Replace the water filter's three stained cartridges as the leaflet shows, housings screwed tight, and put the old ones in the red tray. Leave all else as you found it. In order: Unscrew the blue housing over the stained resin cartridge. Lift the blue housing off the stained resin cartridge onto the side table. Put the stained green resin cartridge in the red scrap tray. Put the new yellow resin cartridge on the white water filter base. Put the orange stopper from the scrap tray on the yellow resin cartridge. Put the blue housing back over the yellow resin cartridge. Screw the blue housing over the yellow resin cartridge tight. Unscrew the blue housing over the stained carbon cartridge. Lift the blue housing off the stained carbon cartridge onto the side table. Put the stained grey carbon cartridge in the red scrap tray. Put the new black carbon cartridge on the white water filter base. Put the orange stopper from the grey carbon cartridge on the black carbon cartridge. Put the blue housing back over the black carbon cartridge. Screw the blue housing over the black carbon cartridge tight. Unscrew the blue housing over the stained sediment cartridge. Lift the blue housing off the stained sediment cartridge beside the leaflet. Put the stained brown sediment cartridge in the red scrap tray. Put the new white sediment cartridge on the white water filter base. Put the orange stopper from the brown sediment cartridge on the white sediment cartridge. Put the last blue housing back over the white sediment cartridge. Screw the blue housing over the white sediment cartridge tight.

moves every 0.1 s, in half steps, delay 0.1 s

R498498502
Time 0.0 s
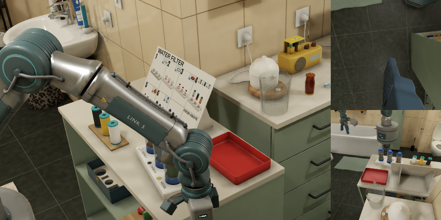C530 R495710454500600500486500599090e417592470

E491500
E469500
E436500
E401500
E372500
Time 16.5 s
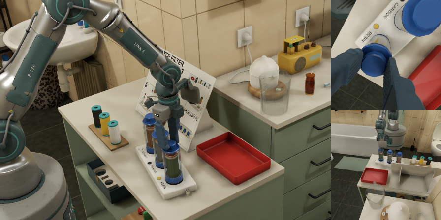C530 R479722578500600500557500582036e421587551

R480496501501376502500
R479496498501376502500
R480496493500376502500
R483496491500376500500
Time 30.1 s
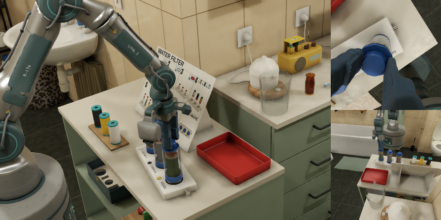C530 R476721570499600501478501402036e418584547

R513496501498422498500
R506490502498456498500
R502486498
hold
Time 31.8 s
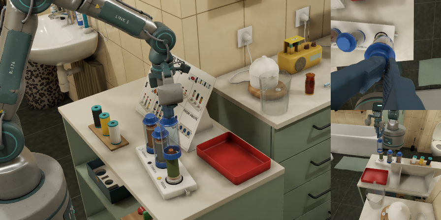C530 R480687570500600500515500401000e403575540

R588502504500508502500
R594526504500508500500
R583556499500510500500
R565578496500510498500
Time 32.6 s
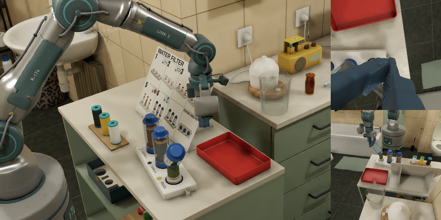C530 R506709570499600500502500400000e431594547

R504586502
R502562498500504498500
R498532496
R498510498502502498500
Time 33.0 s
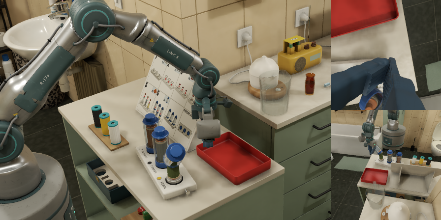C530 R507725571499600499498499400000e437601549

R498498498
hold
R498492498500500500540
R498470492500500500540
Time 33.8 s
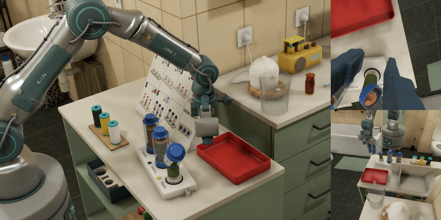C530 R506715567499600505489505401045e431594542

R475450453526546512500
R470460454526546514500
R469464455526546517500
R466470455525546520500
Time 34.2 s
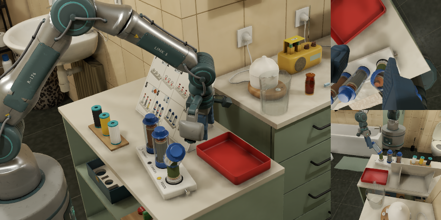C530 R502706558496597524456520412055e426587532

R466476455525544523500
R464480456526544527500
R461482459525544528500
R456486464526544531500
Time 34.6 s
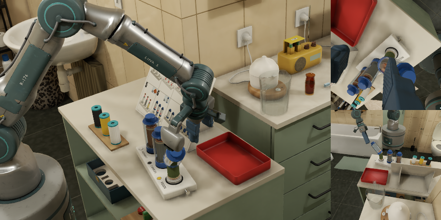C530 R495701549492590543428525436055e424586522

R453492465524542533500
R449500470524540534500
R446508476522536535500
R446514485520530533500
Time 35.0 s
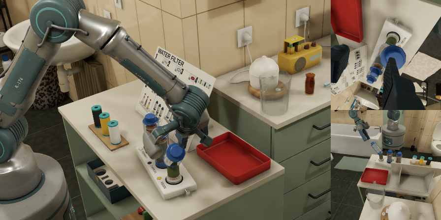C530 R486701542489578561408515464055e424586514

R452518493516524527500
R468512499509514516500
hold
hold
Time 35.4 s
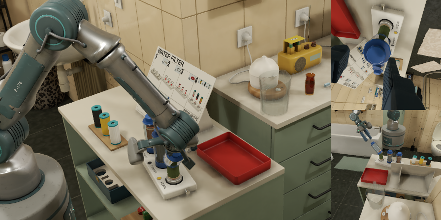C530 R478704540487570570402502479055e425588510

hold
R498498501
hold
R495498503
hold
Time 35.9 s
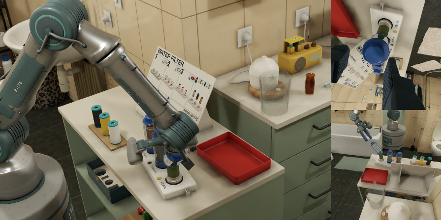C530 R478704540486570570402502479055e425588510

hold
hold
R496514518
R494530534
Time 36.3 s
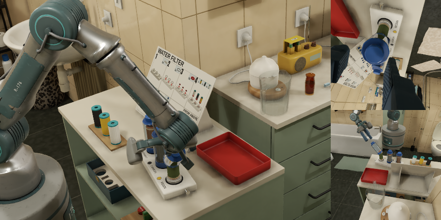C530 R478705541486570570402502479055e425588511

R493536539
R495528530
R497518522
R498512516
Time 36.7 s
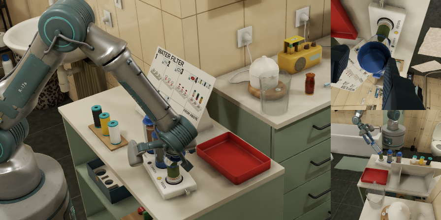C530 R477711548486570570402502479055e429590513

R499506512
R499500506
hold
R498496500500500500460
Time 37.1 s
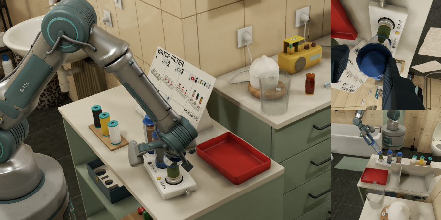C530 R477712549486570570402502479055e429591514

R498498500500500500460
R498498501500500500460
R498498501500500500460
R498498501500500500490
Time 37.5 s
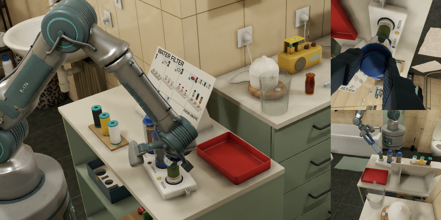C530 R477712549486570570402502479037e429591514

R498498501500500500490
R498498501500500500490
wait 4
R499470496
R502440490494500499500
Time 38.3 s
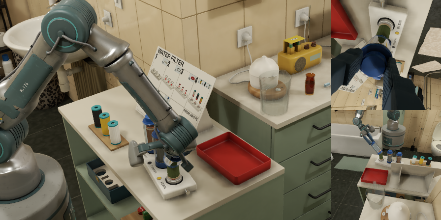C530 R477711549486570570402502479036e429590514

R502420499484500496500
R504420517475500494500
R513426532467500492500
R524432536463500491500
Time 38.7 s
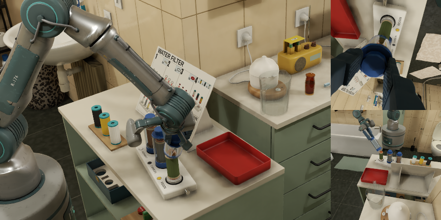C530 R479695551489581557402502479037e415580520

R529444542461498493500
R532456548459500493500
R537472556457500490500
R542484561456500488500
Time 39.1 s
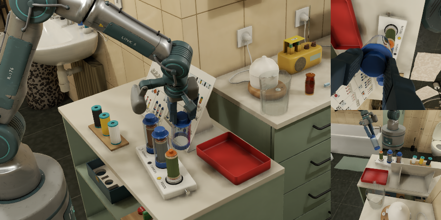C530 R486686560493595531402500478037e409576531

R543502563457500490500
R542518559461500491500
R541540544471500493500
R539556527483500494500
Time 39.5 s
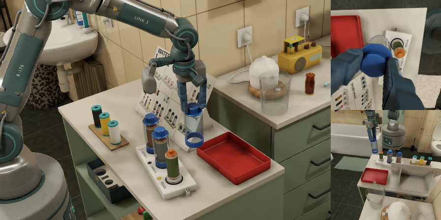C530 R495690572499600503402499478037e416582543

R534566512493500496500
R528570502
R518574500
R512578501
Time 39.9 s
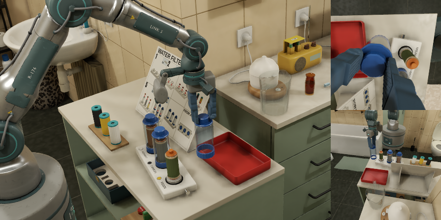C530 R502705574500600499402500478037e425590547

R504580501
R498580500
R498572500
R500560500
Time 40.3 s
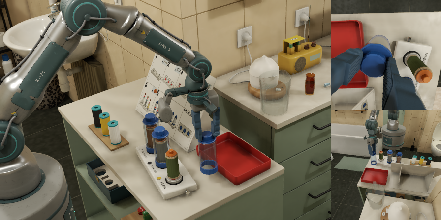C530 R502722574500600500402500478037e433597550

R500534498
R498510498
hold
hold
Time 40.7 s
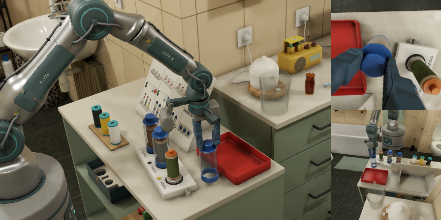C530 R503727574500600500402500478037e435599551

hold
hold
R498496498
R499496496
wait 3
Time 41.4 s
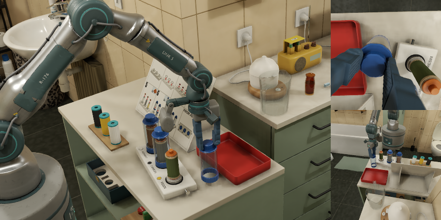C530 R503726574500600500402500478037e435599550

R498512498
R499526496
R499530496
R498518498
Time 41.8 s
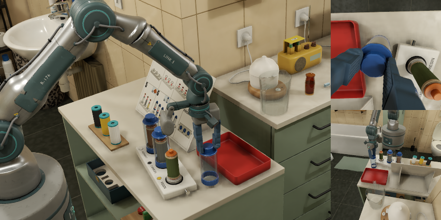C530 R503731574500600500402500478037e437601551

R497508497
hold
hold
hold
R500498500502500500517
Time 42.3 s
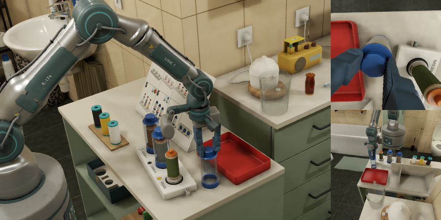C530 R503732573500600500402500478037e437602551

hold
hold
hold
hold
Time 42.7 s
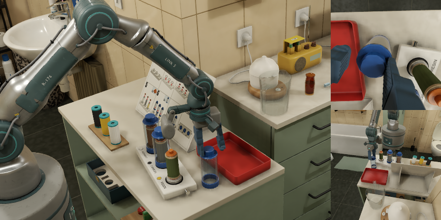C530 R503733574500600500402500478054e437602551

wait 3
R495472497500500500503
R489446495
R470428497
R445432498
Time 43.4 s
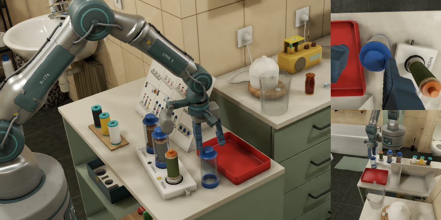C530 R501724573500600500402500478057e433597549

R420450498
R402470498
R394482499
R398486498
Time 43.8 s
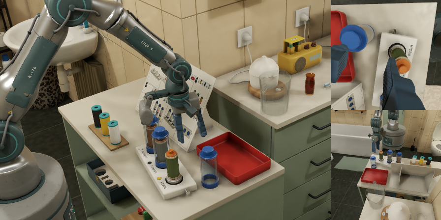C530 R483717573501600500402501478057e419585548

R421500497
R447514498
R473516500500500502500
hold
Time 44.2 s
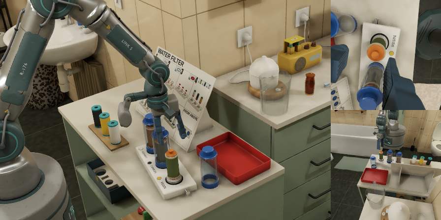C530 R471719573500600500402500478057e414582548

hold
hold
R499518496
R501542496
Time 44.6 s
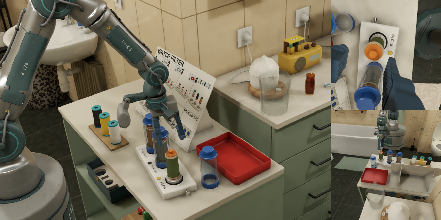C530 R471720573500600500402500478057e415582548

R501556496
R503554497
R500550498
R502546500
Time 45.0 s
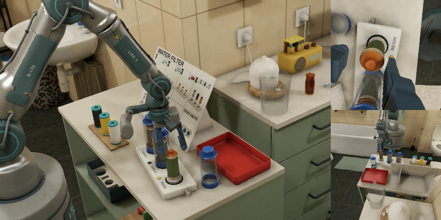C530 R471730573499600500402499478057e420587550

R504534501
R506522501
hold
hold
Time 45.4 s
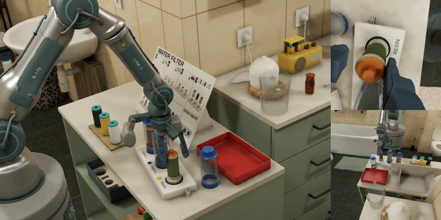C530 R472737573500600500402500478057e426592553

R498498498
R498498498500500500460
R498498498500500500460
R498498500500500500460
